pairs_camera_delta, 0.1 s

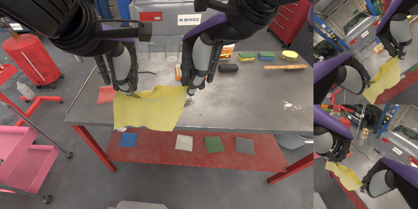R 112 -61 498, -8 78 62, -24 -62 75, 0, tips 27 69 218, 37 93 221, 7 94 220, -22 88 213, -48 91 191. L -92 -55 496, 7 66 74, -9 75 -66, 0, tips 27 -73 215, 37 -97 219, 7 -95 218, -22 -92 213, -49 -96 191. Camera 1506, -6 -66 -75

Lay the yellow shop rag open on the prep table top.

R: position x=+0 y=+0 z=+0 thumb thumb_x=+2 thumb_y=+28 thumb_z=-10 index index_x=-1 index_y=-18 index_z=-8 middle middle_x=+1 middle_y=-8 middle_z=-4 little little_x=+0 little_y=+1 little_z=+0 | L: position x=+0 y=+0 z=+0 thumb thumb_x=+2 thumb_y=-16 thumb_z=-6 index index_x=-1 index_y=+12 index_z=-4 middle middle_x=+0 middle_y=+4 middle_z=-2 ring ring_x=+0 ring_y=+0 ring_z=+0 little little_x=+0 little_y=+0 little_z=+0
